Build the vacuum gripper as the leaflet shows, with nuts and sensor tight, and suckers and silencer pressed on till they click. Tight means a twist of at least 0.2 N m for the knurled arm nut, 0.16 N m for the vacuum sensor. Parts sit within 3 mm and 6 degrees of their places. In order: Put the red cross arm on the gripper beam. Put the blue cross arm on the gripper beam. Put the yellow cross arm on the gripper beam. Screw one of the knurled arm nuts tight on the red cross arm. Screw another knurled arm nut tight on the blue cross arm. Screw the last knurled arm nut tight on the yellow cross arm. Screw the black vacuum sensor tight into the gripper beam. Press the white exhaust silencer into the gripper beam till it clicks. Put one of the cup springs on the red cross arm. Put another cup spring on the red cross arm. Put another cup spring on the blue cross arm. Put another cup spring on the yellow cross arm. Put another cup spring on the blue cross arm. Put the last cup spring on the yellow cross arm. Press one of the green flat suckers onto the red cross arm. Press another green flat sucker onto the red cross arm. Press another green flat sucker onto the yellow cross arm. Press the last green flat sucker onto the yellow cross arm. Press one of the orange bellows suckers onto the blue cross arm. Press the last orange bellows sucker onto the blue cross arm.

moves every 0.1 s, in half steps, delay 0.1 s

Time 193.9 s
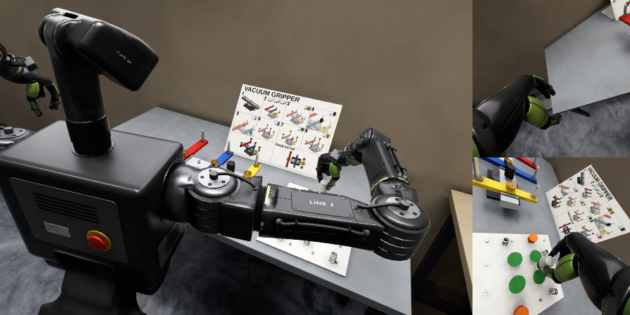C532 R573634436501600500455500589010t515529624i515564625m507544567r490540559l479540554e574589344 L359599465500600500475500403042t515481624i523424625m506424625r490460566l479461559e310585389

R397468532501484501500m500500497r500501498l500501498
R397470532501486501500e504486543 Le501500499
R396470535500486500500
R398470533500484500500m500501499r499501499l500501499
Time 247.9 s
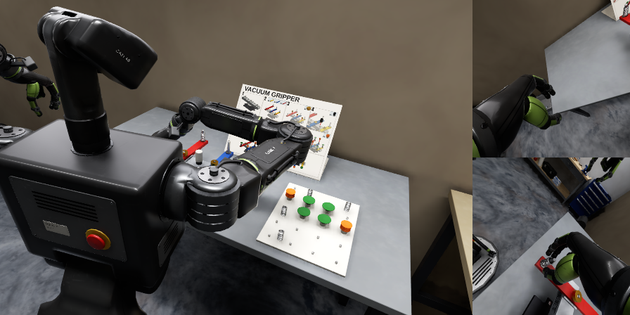C532 R449634447500600500402500521027t514526624i524567625m506568625r490541561l478540555e543593418 L359600466500600500475500403042t515481624i523424625m506424625r490460566l479461559e310584389

R501482499m500501500r500499505l501499504
R501454499i500501500
R509436495e501460499 Le500502500
R523432490
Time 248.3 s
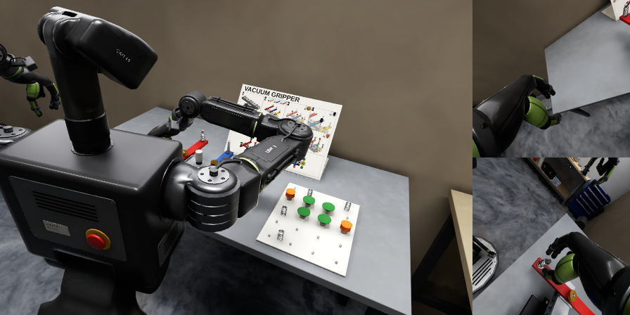C532 R450626447500600500402500521030t515524625i524569626m506569625r490540566l479539559e543589418 L359600466500600500475500403042t515481624i523424625m506424625r490460566l479461559e310585389

R550444487500504500500
R583464484500512500500
R604484481500518500500m500501500
R609498480500518500500
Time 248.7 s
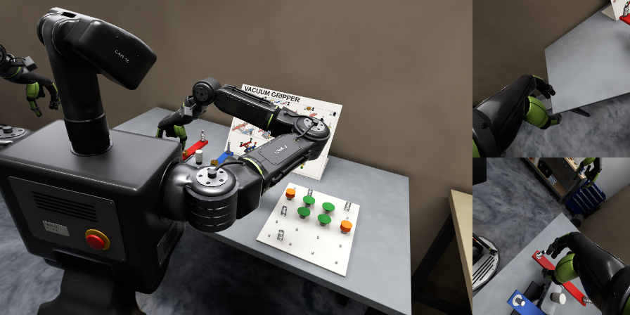C532 R465618444500600501404500528030t515524625i524569626m506569625r490540566l479539559e555586407 L359600466501600500475500403042t515481624i523424625m506424625r490460566l479461559e310585389

R607502478500516500500e565506411
R607502478499514499500e557502408 Le500502500
R604500478499516499500
R606502477499516499500
